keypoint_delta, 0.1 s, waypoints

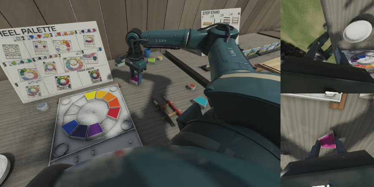R -23 353 457, 0 100 0, -67 0 74, 46. L -415 223 -86, 36 93 -12, 7 10 99, 58. Base. Head -39 46. Camera 379, 0 72 70, 100 0 0

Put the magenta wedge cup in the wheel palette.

R498465495489499498509499503 L500499500 B500500500 E501500
